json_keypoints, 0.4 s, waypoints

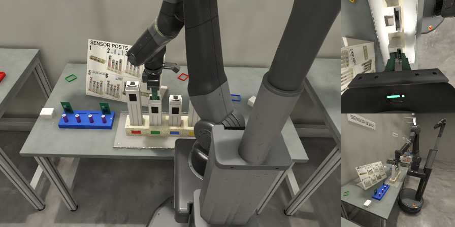R 343 218 237, 0 0 -100, -100 0 0, 17. Base. Camera -431 152 926, 70 0 -72, 2 -100 2
{"arm": {"points": [342.9, 218.2, 356.8, 361.1, 217.9, 236.8, 324.3, 218.0, 236.8]}, "base": [0.0, 0.0, 0.000]}

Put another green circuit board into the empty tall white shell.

{"arm": {"points": [353.1, 276.9, 435.0, 376.8, 276.7, 315.0, 329.1, 276.8, 315.1]}, "base": [0.1, -0.2, 0.000]}
